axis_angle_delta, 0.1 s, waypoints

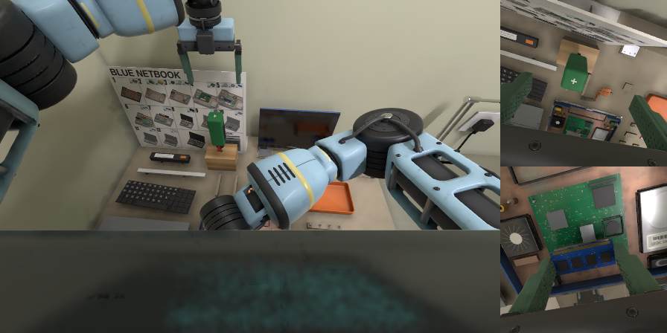R 224 42 882, 0 0 -100, -9 -100 0, 66. L 579 90 1143, 0 0 -100, 0 -100 0, 110. Base. Head 0 54. Camera 106 0 1417, 58 0 -81, 0 -100 0

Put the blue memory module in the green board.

right position: -1.4 0.3 -1.3; rotation: 0.58 0.62 0.53 0.4; gripper: 5.7
left position: 0.0 0.0 0.0
base: 0.0 0.0 0.0
head: -0.7 0.0
